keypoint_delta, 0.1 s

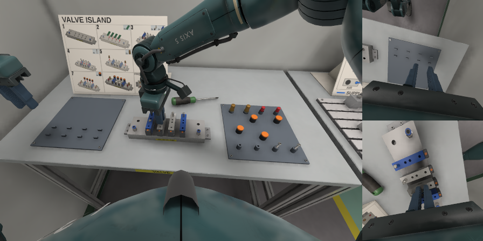R -66 364 335, 1 100 -1, -22 -1 -98, 8. L -410 273 307, 0 100 0, -100 0 7, 24. Base. Head 0 48. Camera 428, 0 74 67, 100 0 0

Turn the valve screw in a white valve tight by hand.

R500501501490500516510500484 L500500500 B500500500
